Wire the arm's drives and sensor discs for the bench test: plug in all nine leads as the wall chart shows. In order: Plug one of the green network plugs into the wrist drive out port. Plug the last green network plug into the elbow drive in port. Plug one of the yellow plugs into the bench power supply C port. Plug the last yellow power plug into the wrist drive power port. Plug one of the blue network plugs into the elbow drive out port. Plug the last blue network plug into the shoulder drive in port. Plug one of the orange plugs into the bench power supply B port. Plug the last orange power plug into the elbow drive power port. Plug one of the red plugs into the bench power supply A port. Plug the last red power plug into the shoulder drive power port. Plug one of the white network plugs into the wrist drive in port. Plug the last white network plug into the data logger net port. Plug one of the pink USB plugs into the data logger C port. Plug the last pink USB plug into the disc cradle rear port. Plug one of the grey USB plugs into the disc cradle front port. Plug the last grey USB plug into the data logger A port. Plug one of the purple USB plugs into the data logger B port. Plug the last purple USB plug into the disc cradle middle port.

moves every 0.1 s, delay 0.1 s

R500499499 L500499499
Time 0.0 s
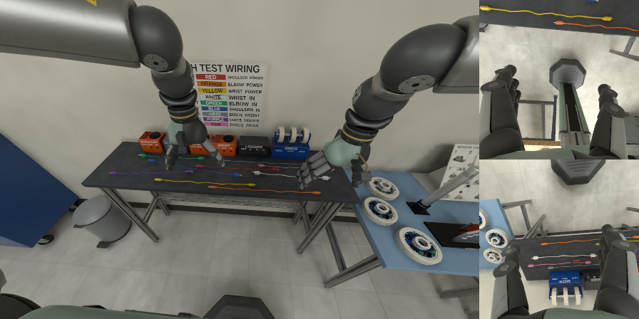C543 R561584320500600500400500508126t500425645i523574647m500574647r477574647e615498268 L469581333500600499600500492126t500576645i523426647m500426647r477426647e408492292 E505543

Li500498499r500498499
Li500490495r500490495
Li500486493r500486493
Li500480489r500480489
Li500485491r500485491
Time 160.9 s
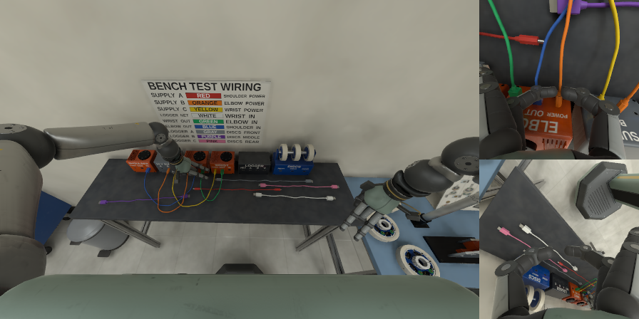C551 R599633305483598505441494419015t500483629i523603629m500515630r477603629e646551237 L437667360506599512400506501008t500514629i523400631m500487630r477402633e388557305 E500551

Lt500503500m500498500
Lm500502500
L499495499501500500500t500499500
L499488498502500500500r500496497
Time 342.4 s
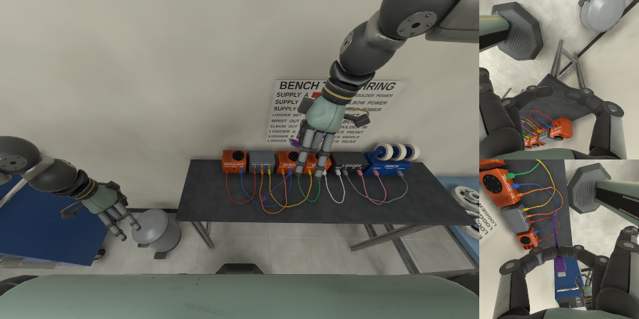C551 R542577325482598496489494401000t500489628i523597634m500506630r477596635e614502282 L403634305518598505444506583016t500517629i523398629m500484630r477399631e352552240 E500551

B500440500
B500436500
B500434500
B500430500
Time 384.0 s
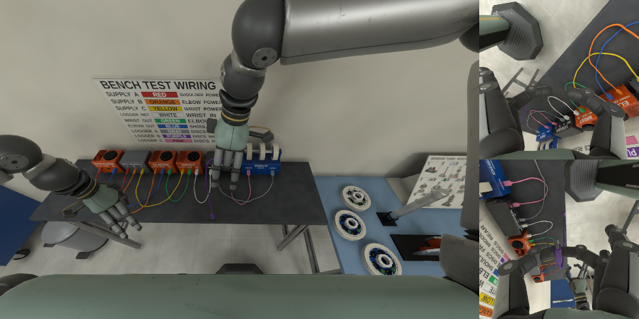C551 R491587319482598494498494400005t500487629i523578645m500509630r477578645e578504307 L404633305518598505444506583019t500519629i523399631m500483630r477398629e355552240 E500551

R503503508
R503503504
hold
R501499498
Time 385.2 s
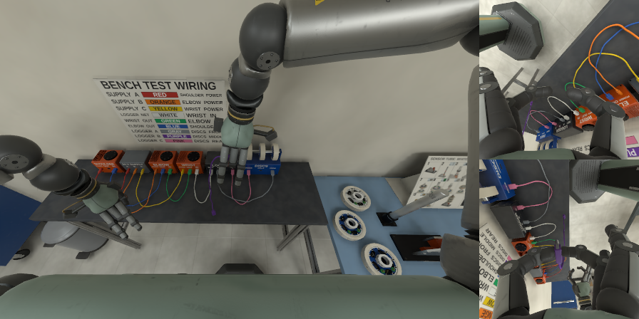C551 R495589324483598494499494400005t500487629i523578645m500509630r477578645e581505307 L405634305518598505444506583019t500519629i523399631m500483630r477398629e355552240 E500551

R537509507500498500500
R537510506
R537513504499498500500e526507492
R539517502e526508491
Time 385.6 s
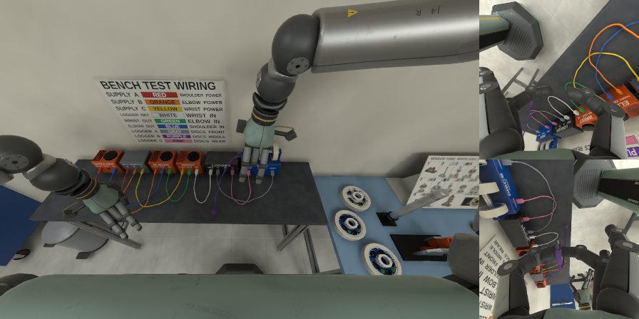C551 R509593327482598494501494400005t500487629i523578645m500509630r477578645e592508305 L404633305518598505444506583019t500519629i523399631m500483630r477398629e355553240 E500551

R540520500499498499500
R541523499498498499500
R541525498498498500500
R540526498498498500500
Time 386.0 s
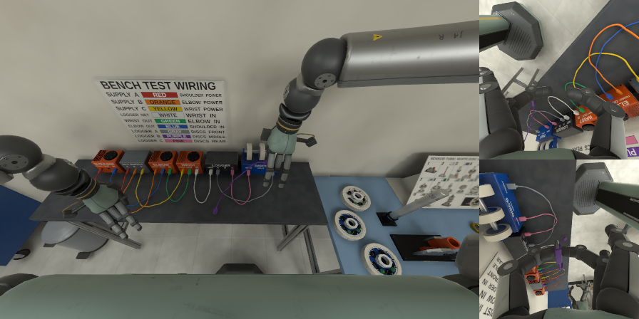C551 R526602328483598491504492400005t500487629i523578645m500509630r477578645e604513301 L404633305518598505444506583019t500519629i523399631m500483630r477398629e355553240 E500551

R538528497498498499500
R537530497497498499500e517515493
R535532496497498500500e516515493
R534533496498498500500
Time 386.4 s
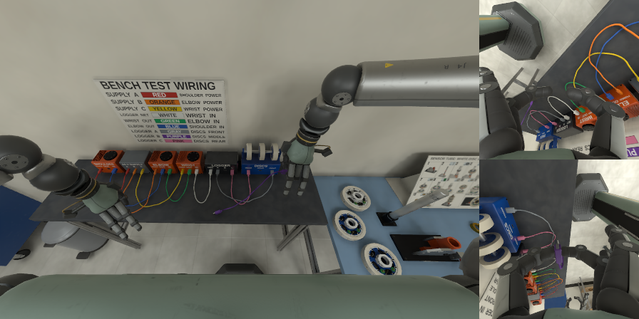C551 R542614327483598487507488401005t500487629i523578645m500509630r477578645e614520297 L404633305518598505444506583019t500519629i523399631m500483630r477398629e355553240 E500551

R532534497498499499500
R531535497497499499500e511524498
R529534496497499499500e512526497
R528535496498499499500e510524497
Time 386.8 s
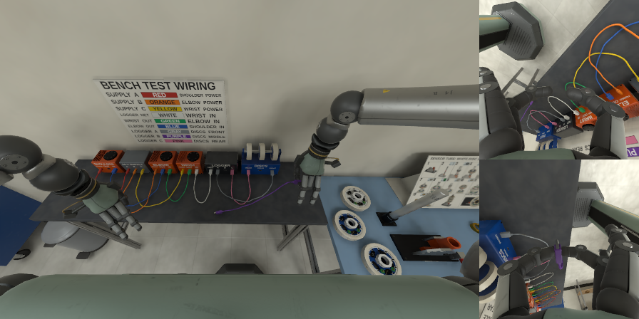C551 R556629327484597482509484402005t500487629i523578645m500509630r477578645e620529294 L404633305518598505444506583019t500519629i523399631m500483630r477398629e355553240 E500551

R525534497498499499500e507525499
R522533496497499500500e505525500
R520533497497499500500
R519534497498499499500
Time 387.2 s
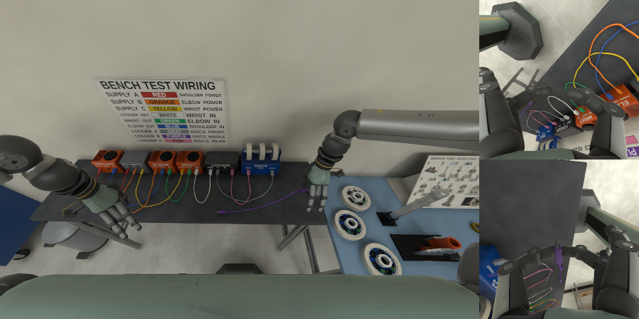C551 R567645325485596478511479403005t500487629i523578645m500509630r477578645e624540293 L404633305518598505444506583019t500519629i523399631m500483630r477398629e354553240 E500551

R518532498498499499500e498522503
R517531498498500499500e498523502
R513526498
R508521498499500500500
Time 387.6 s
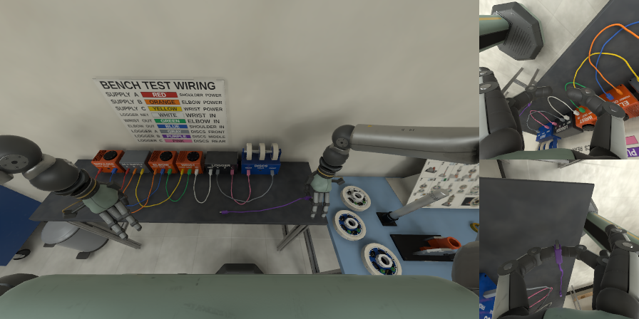C551 R575659325486595474511475404005t500487629i523578645m500509630r477578645e624549294 L404633305518598505444506583019t500519629i523399631m500483630r477398629e355553240 E500551

R506518498
R504516499
R504514499500500500500
R503512498
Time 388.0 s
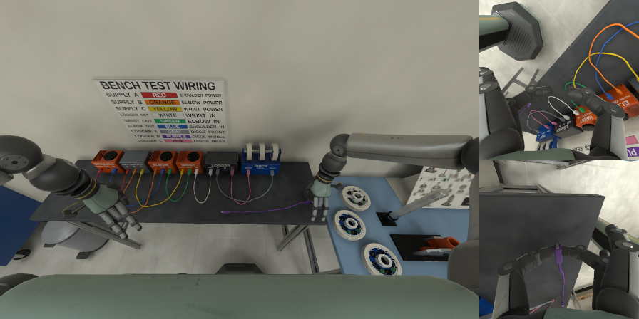C551 R577668325485595472511474404005t500487629i523578645m500509630r477578645e622554295 L404634305518598505444506583019t500519629i523399631m500483630r477398629e355553240 E500551

R502507499500500500500
hold
hold
hold
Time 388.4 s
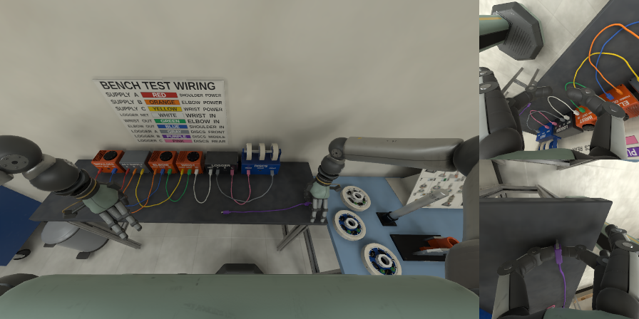C551 R578672325485595472512474404005t500487629i523578645m500509630r477578645e621556296 L404633305518598505444506583019t500519629i523399631m500483630r477398629e354553240 E500551

hold
hold
R500499500
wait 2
R500499499
hold
Rt500507495m500491496
Rt500503499m500497499
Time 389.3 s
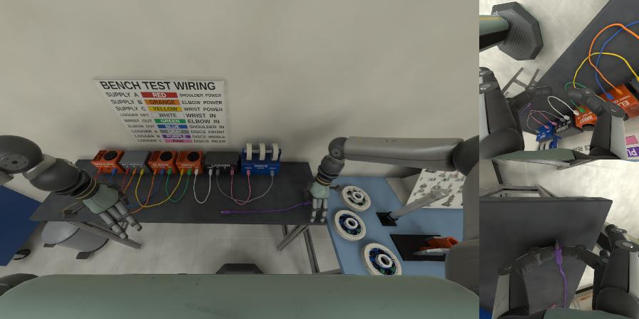C551 R578671325486595472512474404005t500487629i523578645m500509630r477578645e621556296 L404633305518598505444506583019t500519629i523399631m500483630r477398629e355553240 E500551

Rt500499500m500499500
Rm500501500
Rt500499499
Rt500499499m500501499
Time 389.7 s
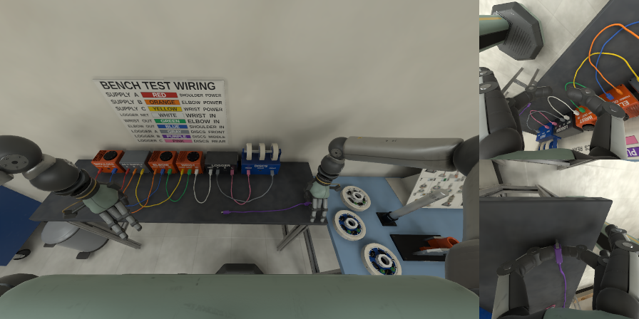C551 R578671325486595472512474404007t500485629i523578645m500510631r477578645e621556296 L404633305518598505444506583019t500519629i523399631m500483630r477398629e355553240 E500551

Rt500497499m500503499
Rt500493500i500508496m500508499r500508496
Rt500490500i500514493m500511500r500514492
Rt500491501i500514492m500511501r500519488
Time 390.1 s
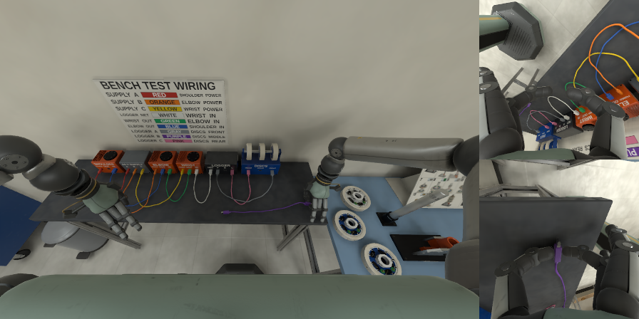C551 R578671325486595472512474404013t500482628i523579644m500513630r477579645e621556296 L404633305518598505444506583019t500519629i523399631m500483630r477398629e355553240 E500551

Rt500495500i500513491m500507501r500515490
Ri500512491r500511492
Rt500499500r500507494
Ri500506495
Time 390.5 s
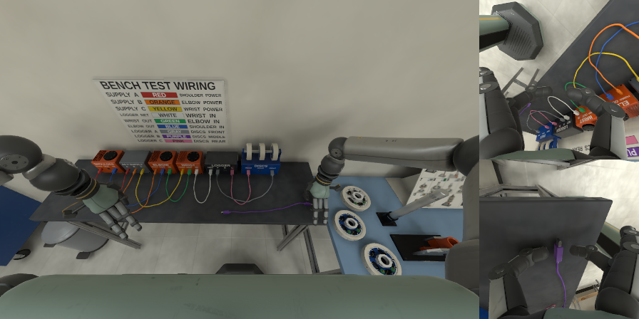C551 R578671325486595472512474404031t500475628i523596634m500523630r477598633e621556296 L404633305518598505444506583019t500519629i523399631m500483630r477398629e355553240 E500551

Rr500503498
hold
hold
Rt500499501
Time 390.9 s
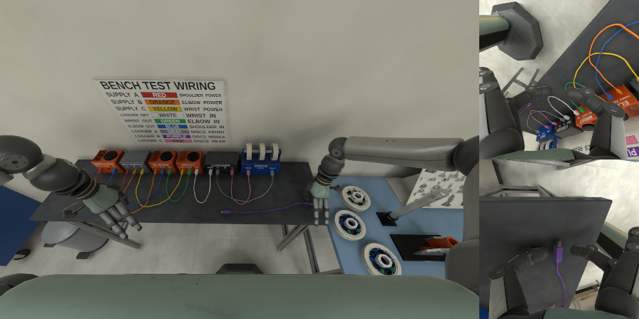C551 R578671325486595472512474404031t500475628i523602629m500524630r477603629e621556296 L404634305518598505444506583019t500519629i523399631m500483630r477398629e355553240 E500551

hold
R500500503
R499500507501500500500t500499501
R499500509
R499499509502500500500
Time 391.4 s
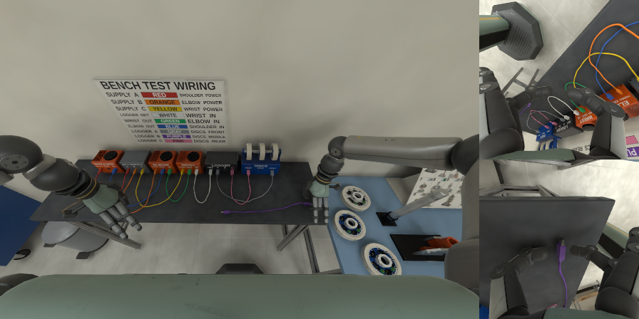C551 R578671327485595473511474404032t500474629i523602629m500524630r477602629e621556297 L404634305518598505444506583019t500519629i523399631m500483630r477398629e355553240 E500551

R498493507504500501500
R498484504507501501500
R498476501509502501500
R497472499510502501500
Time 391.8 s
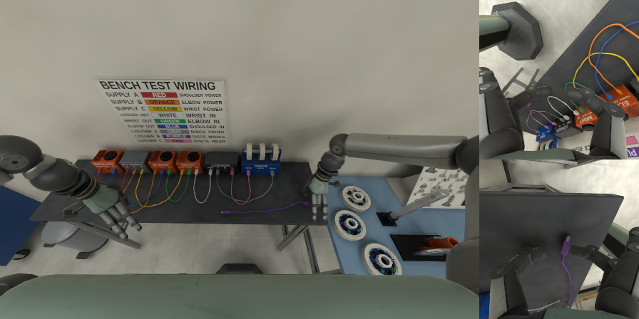C551 R577668330485597479511480403032t500474629i523602629m500524630r477602629e623554295 L404634305518598505444506583019t500519629i523399631m500483630r477398629e355553240 E500551

R497476498509502501500t500500499
R498482499507501501500
R499490500
hold
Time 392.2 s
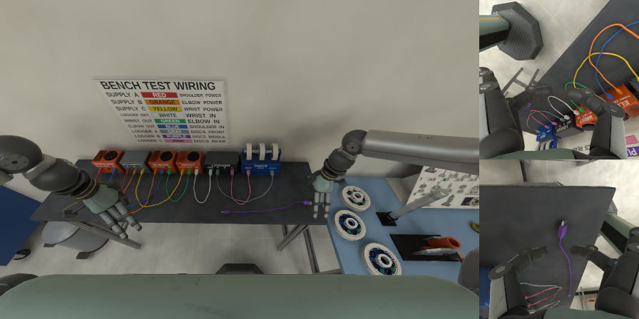C551 R576658330483598492509493401032t500474629i523602629m500524630r477602629e630550287 L404633305518598505444506583019t500519629i523399631m500483630r477398629e354553241 E500551

hold
hold
hold
hold
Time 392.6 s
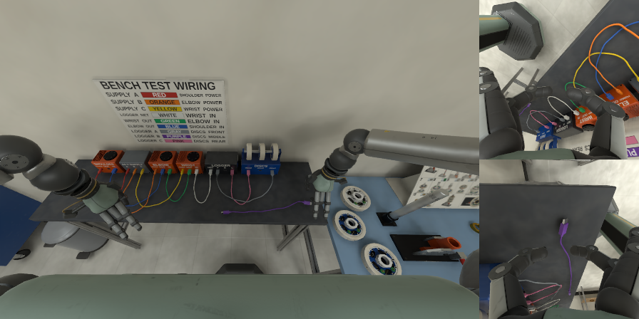C551 R576657330483598492509494401032t500474629i523602629m500524630r477602629e630549286 L404634305518598505444506583019t500519629i523399631m500483630r477398629e355553240 E500551

R501499498
hold
hold
R500500499
hold
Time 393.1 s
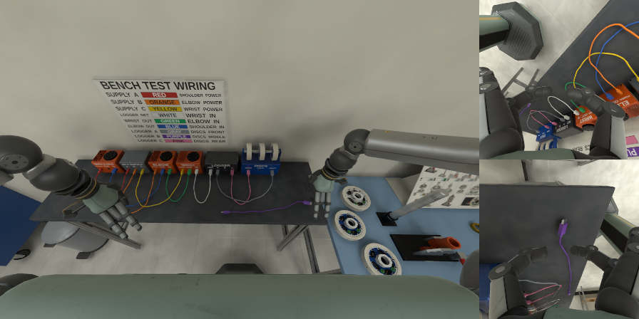C551 R576657330483598492509494401032t500474629i523602629m500524630r477602629e630549286 L404633305518598505444506583019t500519629i523399631m500483630r477398629e354553240 E500551

hold
R497493498t500503500m500497500
R490488497t500505500m500495500e497492504
R473490494500501500500
R456494491500502500500t500504500m500496500
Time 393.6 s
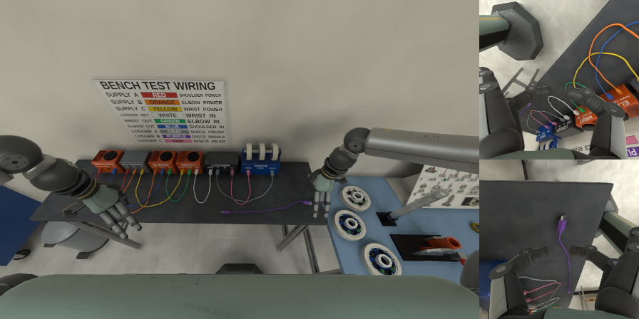C551 R574655330483598492509494401028t500476629i523602629m500522630r477602629e630548286 L404633305518598505444506583019t500519629i523399631m500483630r477398629e354553240 E500551

R447496490500502500500
R446496489500502500500t500503500
R446496489500502500500t500500499i500499501m500496498e471501529
R445496488501502501500t500499500i500501500m500499500e467501528
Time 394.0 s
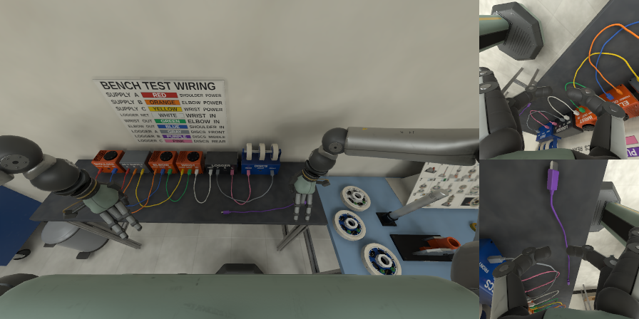C551 R553653326483598493506494400021t500479629i523602629m500518630r477602629e622549296 L404634305518598505444506583019t500519629i523399631m500483630r477398629e355553240 E500551

R445496488501502501500t500499500e466504528
R447497489500502501500t500504499i500497502m500495498r500499501e462503527
R447497489500502500500t500502500i500499501m500501500r500500499e457504527
R446496489500502500500i500502498m500502501e454505525
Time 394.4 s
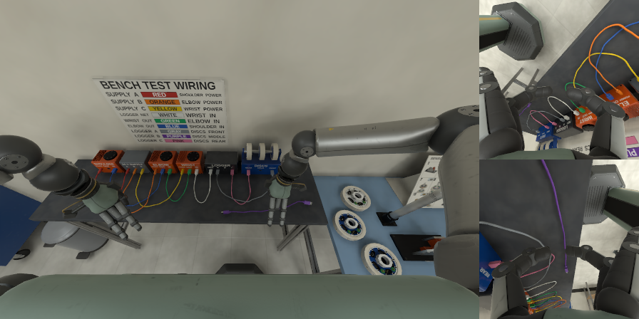C551 R529652321483598493503494400019t500479629i523601630m500516630r477602629e606549309 L404633305518598505444506583019t500519629i523399631m500483630r477398629e355553240 E500551

R446499488500502501500e453508521
R447502490i500503497r500504497e451508518
R453514494500501501500r500504496
R459525496500502500500
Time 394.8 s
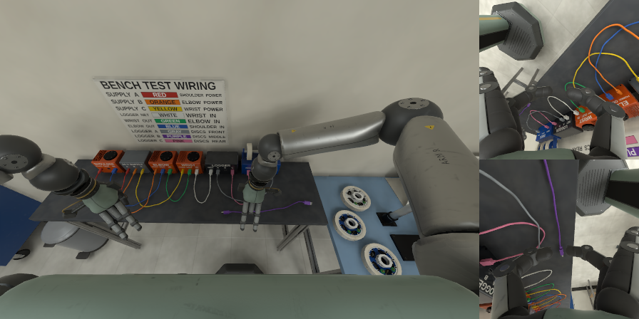C551 R505652316483598494500494400019t500481629i523601631m500517631r477599632e586552318 L404633305518598505444506583019t500519629i523399631m500483630r477398629e355553240 E500551

R472523498i500503497r500501499
R484516499
R494507500
R499502499
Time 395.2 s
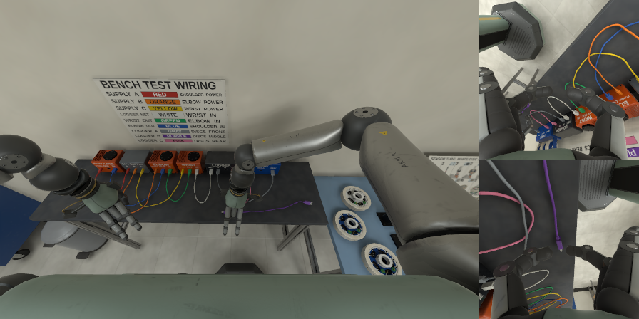C551 R492661316483598494498493400019t500481629i523600631m500518631r477603629e572559321 L405633305518598505444506583019t500519629i523399631m500483630r477398629e355552240 E500551

hold
R501500499
hold
hold
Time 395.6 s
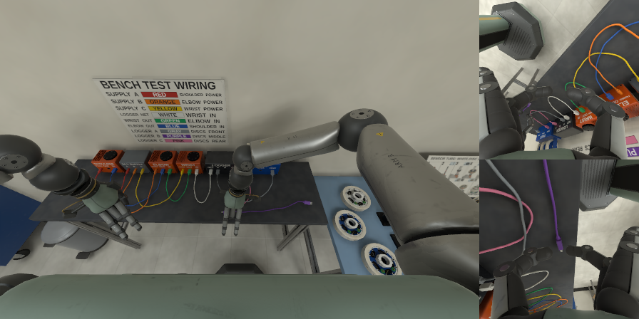C551 R491662316483598494498494400019t500481629i523600631m500518631r477603629e571560321 L404633305518598505444506583019t500519629i523399631m500483630r477398629e355553240 E500551

Rt500502500i500502498m500498500
Rt500505500m500495500
hold
Rt500504500i500503497m500495500
Rt500503500m500495500
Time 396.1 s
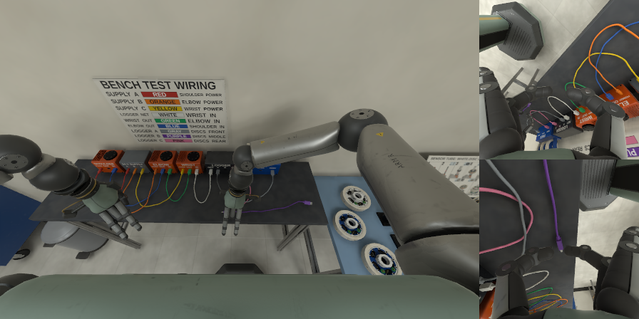C551 R491662316483598494498494400012t500484629i523599632m500514631r477603629e571560321 L405633305518598505444506583019t500519629i523399631m500483630r477398629e355552240 E500551

Rt500503500m500495500
Rt500503500m500495500
Rt500504500m500495500
Rt500504500m500495500
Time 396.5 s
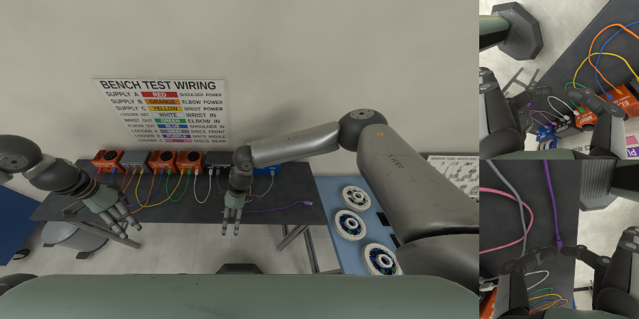C551 R491662316483598494498494400004t500487629i523599632m500509631r477603629e571560321 L405633305518598505444506583019t500519629i523399631m500483630r477398629e355552240 E500551

Rt500504500
Rt500504500
Rt500501499m500497498
R500500499t500502498i500501499m500495497r500496504
R496504501500498500500i500499500r500494505
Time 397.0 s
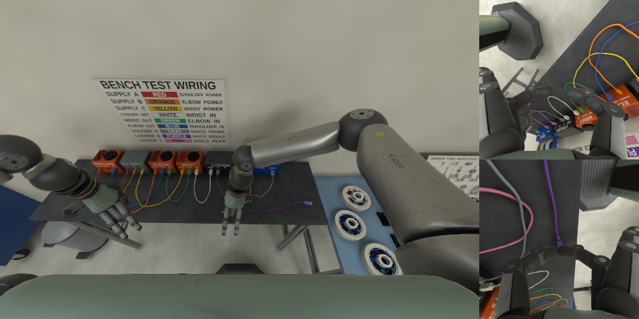C551 R491662316483598494498494400000t500491630i523599632m500506631r477603629e571560321 L405633305518598505444506583019t500519629i523399631m500483630r477398629e355552240 E500551

R491508504500495500500i500499501r500494505
R488511507500494500500i500499500m500496498
R487513507501494500500i500501499r500496503
R492512505501495500500r500496503
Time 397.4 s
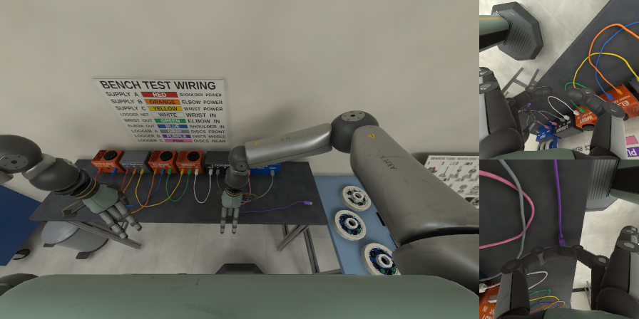C551 R487665318483598493504493400000t500491629i523596635m500505631r477597634e567562321 L404633305518598505444506583019t500519629i523399631m500483630r477398629e355553240 E500551

R498509502t500501499i500496503m500497498r500496503
R501506502r500497502
R501504503
R501503504r500498501
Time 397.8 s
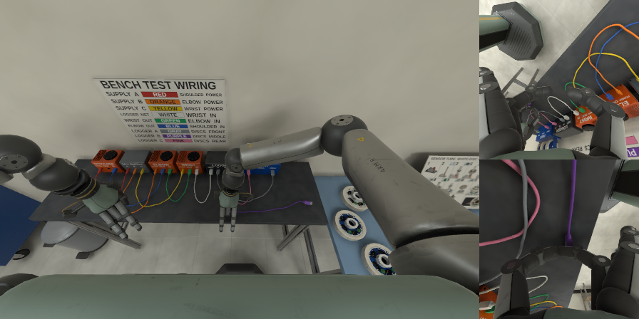C551 R485669320483598493508494401000t500490629i523594636m500504630r477593637e563564321 L405633305518598505444506583019t500519629i523399631m500483630r477398629e355552240 E500551

R501503506t500501499m500498499
R501503507
R501504507
R501505508i500499500
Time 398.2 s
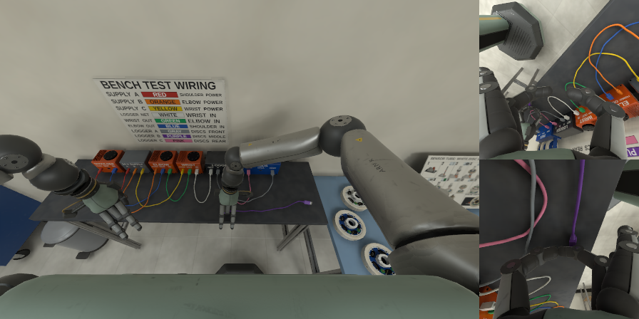C551 R484670322483598492509494401000t500490628i523592637m500505630r477591638e563565321 L405633305518598505444506583019t500519629i523399631m500483630r477398629e355553241 E500551

R502504506
R505499501i500499500
R507491497t500505498m500492496
R510484492t500508495i500497502m500487492r500497502
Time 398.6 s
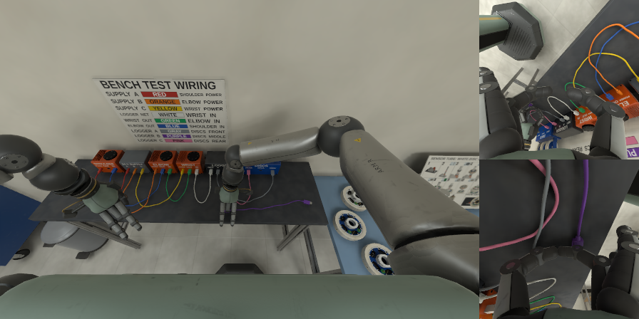C551 R485670325483598492508494401000t500490628i523591638m500504630r477591638e563565321 L405633305518598505444506583019t500519629i523399631m500483630r477398629e355552240 E500551

R512481489t500509495i500495503m500486491r500493504
R510483490t500509495i500494504m500486491
R508488493t500509495i500494504r500493504
R506493496t500507496i500493504m500490493r500493504
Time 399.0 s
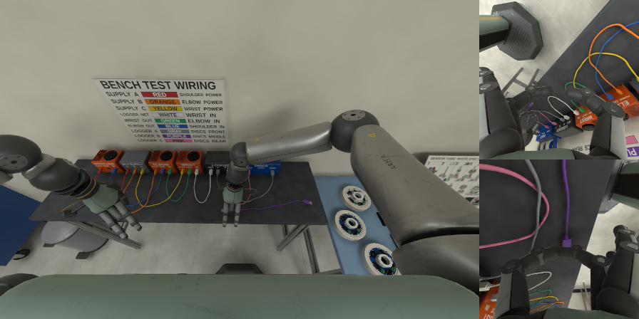C551 R489664321483598493508495401000t500491628i523587640m500503629r477586641e568561321 L405633305518598505444506583019t500519629i523399631m500483630r477398629e355553240 E500551

R503496497t500502498i500493504m500496497r500493503
Rt500499500i500494503m500500499r500494503
Ri500501499r500502499
Ri500506497r500508496
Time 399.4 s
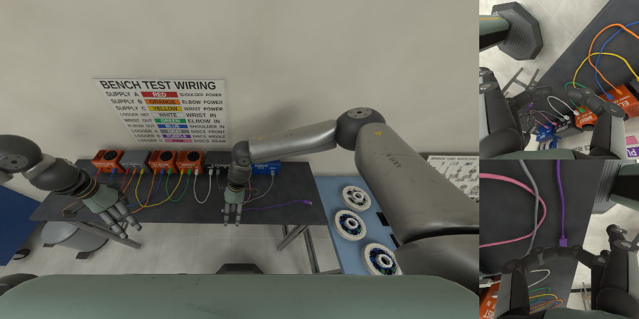C551 R490662320483598493508494401000t500490628i523579645m500504630r477578645e570559321 L405633305518598505444506583019t500519629i523399631m500483630r477398629e355552240 E500551

Rt500500499i500509495m500499499r500510495
Ri500508496r500508496
R501500497t500498500i500508495m500503500r500508495
R501499494t500493501i500512492m500510501r500511492
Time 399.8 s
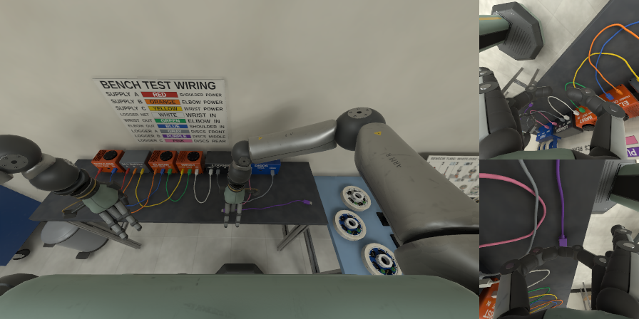C551 R490662320483598493508494401000t500489628i523586641m500505630r477587641e570559321 L405633305518598505444506583019t500519629i523399631m500483630r477398629e355552240 E500551

R502499494t500490501i500512491m500514501r500512491
R502499495i500511491r500511491
R502500496t500495500e500499500
R501500497e500499500
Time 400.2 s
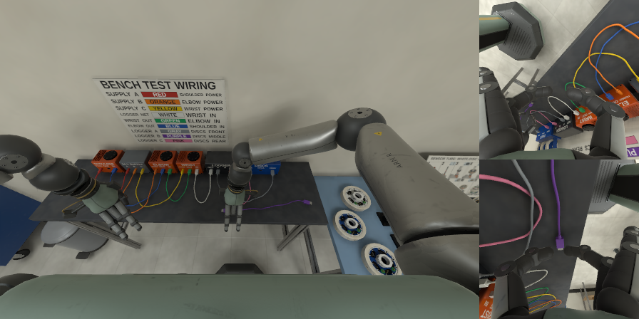C551 R491662318483598493508494401017t500482629i523599632m500516631r477599632e570560321 L405633305518598505444506583019t500519629i523399631m500483630r477398629e355553240 E500551

R501499498e500499500
R501499498m500499500e500500500
Rm500499500e500500500
Rt500501500
R501500499t500502500m500498500
